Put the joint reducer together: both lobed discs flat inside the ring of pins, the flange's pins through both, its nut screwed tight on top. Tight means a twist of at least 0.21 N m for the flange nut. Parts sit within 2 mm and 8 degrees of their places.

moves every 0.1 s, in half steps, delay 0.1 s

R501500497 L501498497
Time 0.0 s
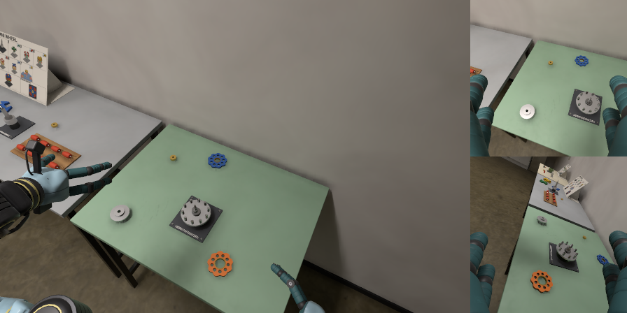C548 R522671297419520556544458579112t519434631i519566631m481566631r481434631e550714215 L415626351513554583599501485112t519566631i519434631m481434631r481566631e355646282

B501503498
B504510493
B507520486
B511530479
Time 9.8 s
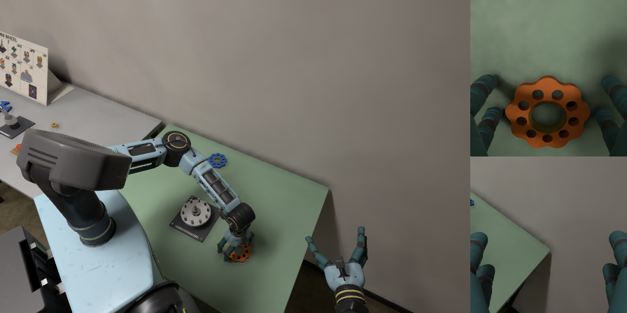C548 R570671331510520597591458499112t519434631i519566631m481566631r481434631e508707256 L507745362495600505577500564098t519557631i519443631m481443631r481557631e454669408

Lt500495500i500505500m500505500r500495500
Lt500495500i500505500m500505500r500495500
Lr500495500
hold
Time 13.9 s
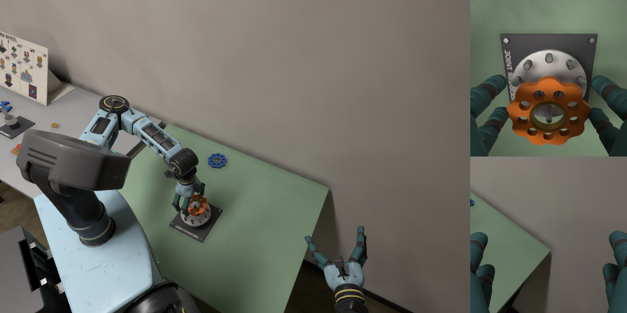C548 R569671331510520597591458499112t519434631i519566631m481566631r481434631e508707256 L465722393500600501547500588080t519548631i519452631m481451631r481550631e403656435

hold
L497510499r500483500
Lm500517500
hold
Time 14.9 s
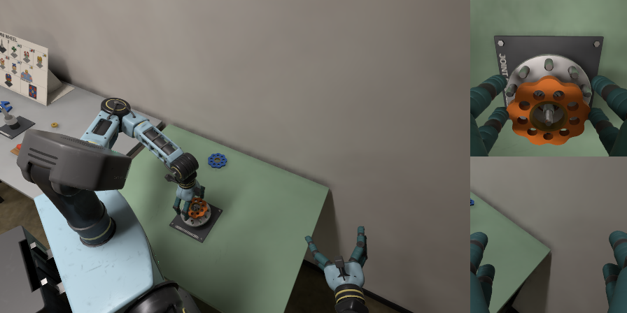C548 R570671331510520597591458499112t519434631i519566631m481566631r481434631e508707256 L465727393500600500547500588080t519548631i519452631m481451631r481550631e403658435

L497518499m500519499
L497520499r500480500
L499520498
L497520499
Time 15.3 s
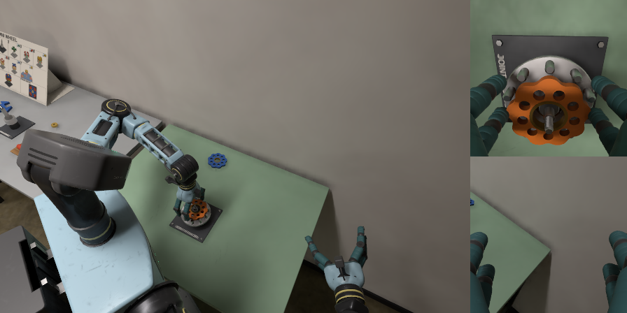C548 R570671331510520597591458499112t519434631i519566631m481566631r481434631e508707256 L465730393500600499546501589080t519548631i519452631m481451631r481550631e403659435

L498520501m500520500r500479500
L498518501
L497514499
Lr500478500
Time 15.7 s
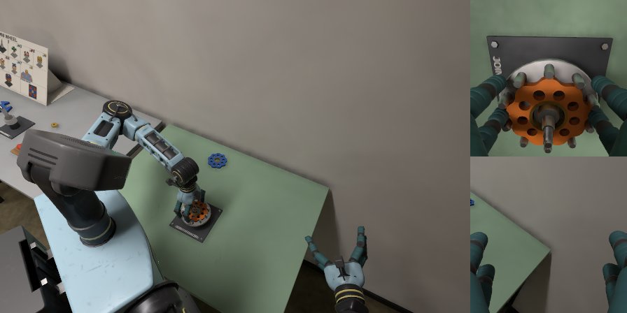C548 R570671331510520597591458499112t519434631i519566631m481566631r481434631e508707256 L465733393500600499546501589080t519548631i519452631m481451631r481550631e403660435

Lm500521500
hold
Lr500477500
hold
Lt500510500i500490500m500511503r500487503
Lm500509503r500489503
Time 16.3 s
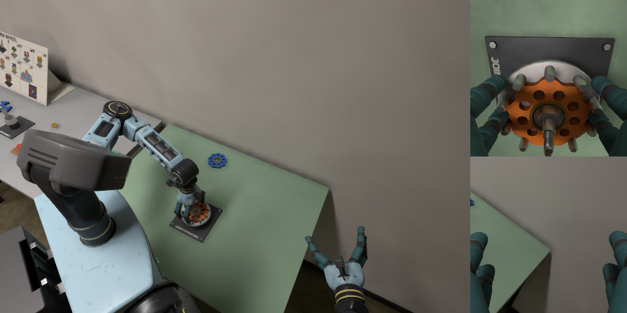C548 R570671331510520597591458499112t519434631i519566631m481566631r481434631e508707256 L465734393500600500546500589080t519548631i519452631m481451631r481550631e403661435

Li500491500m500508503r500490503
Lt500503500m500506503r500492503
L500502500500500500500m500505502r500493502
Lm500503502r500495502
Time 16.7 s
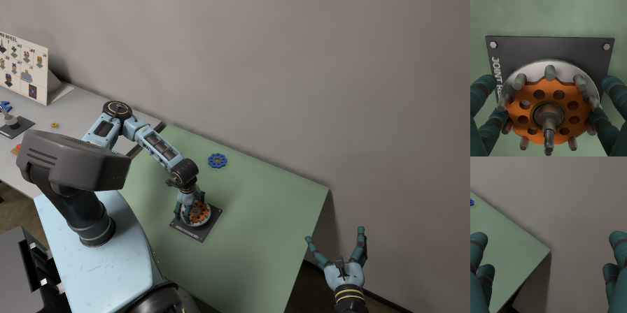C548 R569671331510520597591458499112t519434631i519566631m481566631r481434631e508707256 L465734393501600500546500589099t519558631i519443631m481450633r481551633e403660435

Lm500502501r500496501
L497502499m500501500r500498501
L497500499m500499499r500499500
Lm500498499r500501500
L498486501m500497499r500502499
L498464501m500496499r500503499e499480503
L500436506503502495500m500495498r500504498
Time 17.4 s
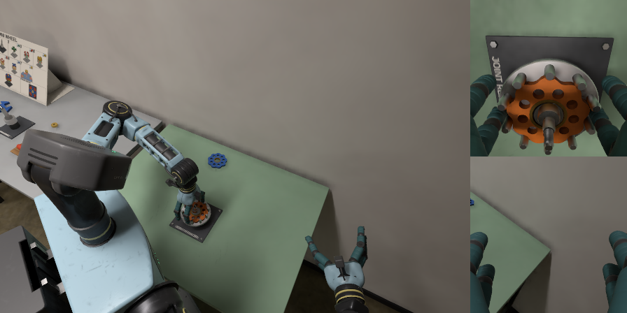C548 R570671331510520597591458499112t519434631i519566631m481566631r481434631e508707256 L465733393500600500546500589099t519558631i519442631m481447633r481552633e403660435

L501412516506502487500r500505498
L507408542513502481500m500497499
L516422573519504475500r500503499
L521448603525506473500m500499500
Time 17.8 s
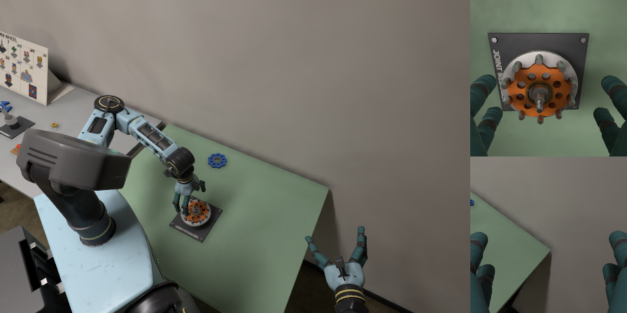C548 R570671331510520597591458499112t519434631i519566631m481566631r481434631e508707256 L466720397508600504547493588099t519558631i519442631m481443631r481557631e399655435

L528472621527506474500
L529488632527506479500
L531500633523506482500
L531510631517508488500
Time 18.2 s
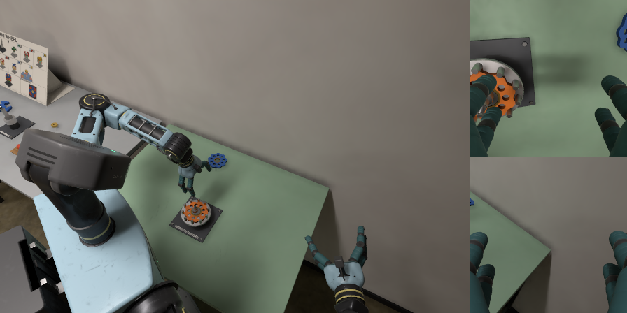C548 R569671331510520597591458499112t519434631i519566631m481566631r481434631e508707256 L471715416521596516548476585099t519558631i519442631m481442631r481557631e389653434

L529520627511508496500
L528528623502506506500e523502505
L528536617494506513500e543500509
L529542613487506519500
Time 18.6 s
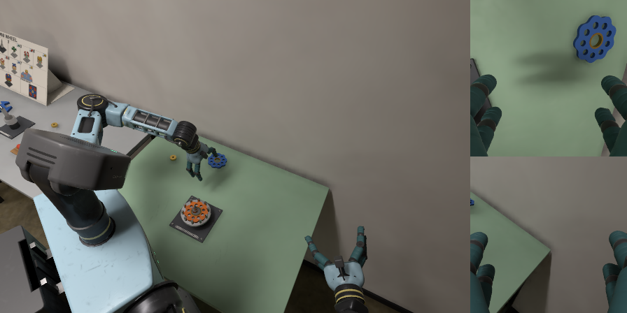C548 R569671331510520597591458499112t519434631i519566631m481566631r481434631e508707256 L476719436523596519551472581099t519558631i519442631m481442631r481558631e388653434

L528546611484506522500
L527550607482506523500
L527550607480506523500
L525552595482506523500
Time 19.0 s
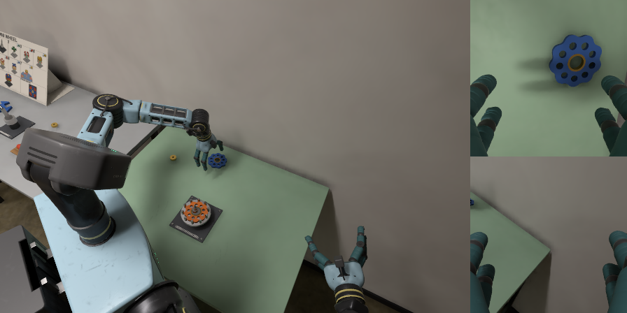C548 R570671331510520597591458499112t519434631i519566631m481566631r481434631e508707256 L480726453511599509556486582099t519558631i519442631m481442631r481558631e399654435

L522558579485504520500
L514560554492502513500
L509560533496502508500
L503546516
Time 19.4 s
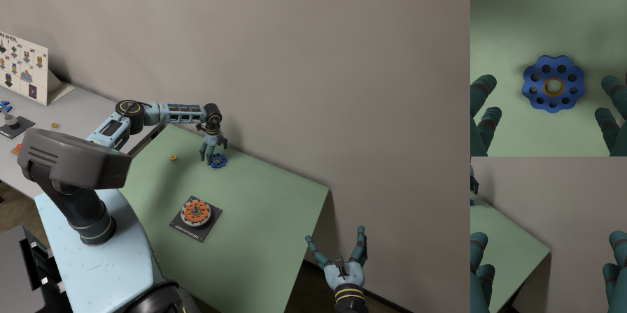C548 R570671331510520597591458499112t519434631i519566631m481566631r481434631e508707256 L484735466501600500559499581099t519558631i519442631m481442631r481558631e415659434

L499530504
hold
hold
hold
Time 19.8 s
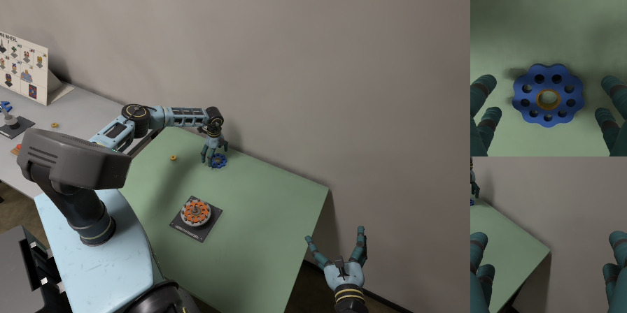C548 R569671331510520597591458499112t519434631i519566631m481566631r481434631e508707256 L484740467500600500559500580099t519558631i519442631m481442631r481558631e419662433

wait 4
L499498496
hold
hold
hold
L498510501
L496520501
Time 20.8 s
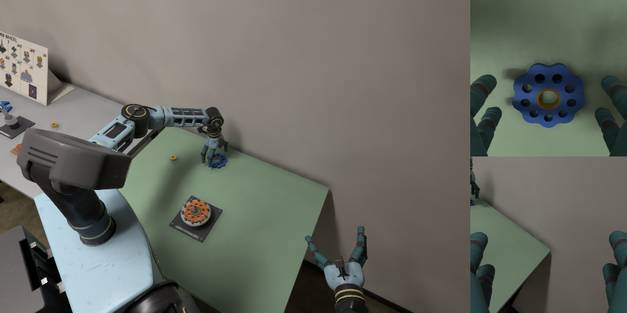C548 R570671331510520597591458499112t519434631i519566631m481566631r481434631e508707256 L484740467500600500559500580099t519558631i519442631m481442631r481558631e419662433

L496530501
L496530499
L497522499
hold
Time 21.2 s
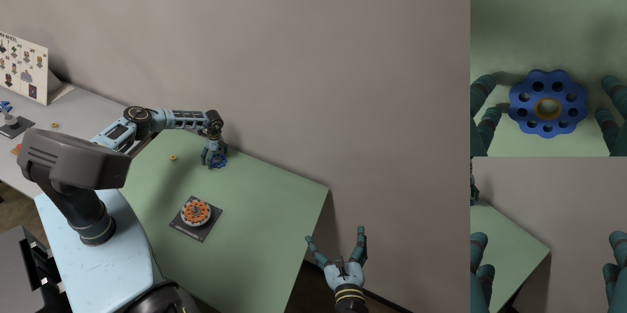C548 R570671331510520597591458499112t519434631i519566631m481566631r481434631e508707256 L484745467500600500559500581099t519558631i519442631m481442631r481558631e420663432

hold
Lt500495500i500505500m500506500r500495500
Lm500510500
Lt500495500i500505500m500505500r500495500
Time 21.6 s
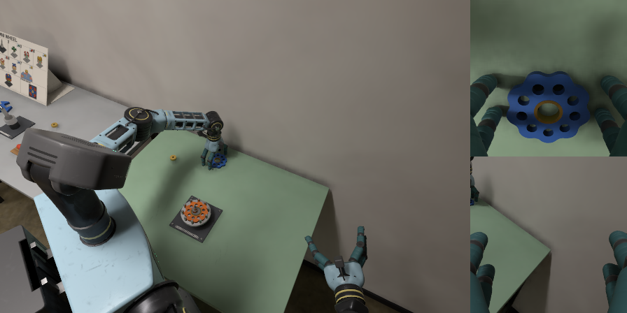C548 R569671331510520597591458499112t519434631i519566631m481566631r481434631e508707256 L484746467500600500559500580096t519556631i519444631m481444631r481556631e421664432

Lt500495500i500505500m500505500r500495500
Lt500495500i500505500m500504500r500495500
Li500506501m500506501r500494501
L497498499500498500500t500496501i500508501m500509501r500492501
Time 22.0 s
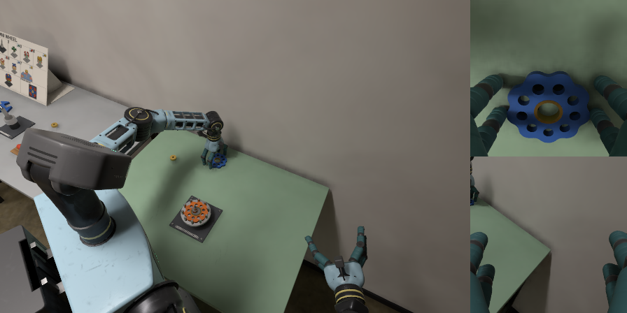C548 R570671331510520597591458499112t519434631i519566631m481566631r481434631e508707256 L484746467500600500559500580084t519550631i519449631m481449631r481551631e421664432

L497490499
L499478498t500496500i500507500m500510500r500491500
L499460498t500497500i500505500r500491501
L499444498
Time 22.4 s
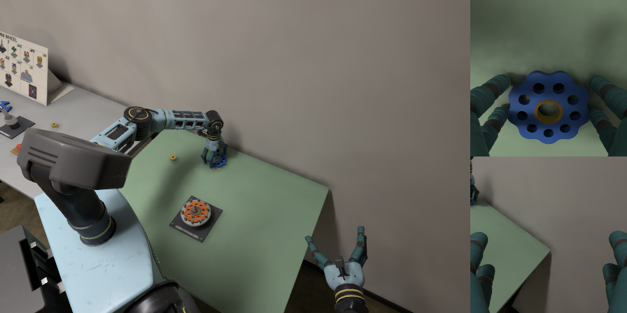C548 R570671331510520597591458499112t519434631i519566631m481566631r481434631e508707256 L484744467500600500559500581073t519546632i519456632m481450631r481551631e420664432

L497438499t500503500i500495500m500502500r500497500
L497440499
L499458498m500503500r500496500
Lr500495500
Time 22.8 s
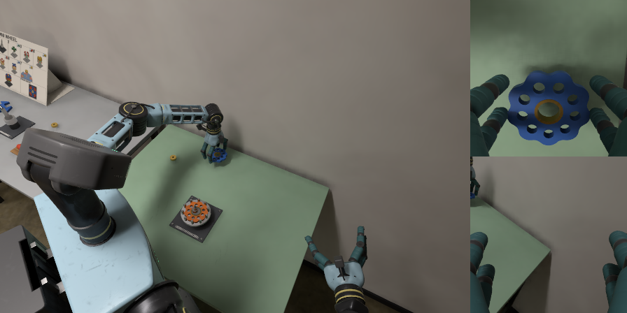C548 R569671331510520597591458499112t519434631i519566631m481566631r481434631e508707256 L484735467500600500559500581078t519547631i519454632m481449631r481551631e418660433

hold
Lm500505501r500494501
Lm500506501
Lr500493501
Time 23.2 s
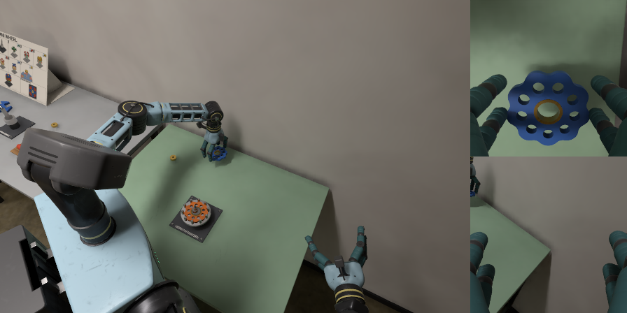C548 R570671331510520597591458499112t519434631i519566631m481566631r481434631e508707256 L484733467500600500559500581080t519548631i519452632m481449631r481550631e417659434

L494492487m500507501
L489484468
L483472442501498502500m500508501r500492501
L478462421501496502500
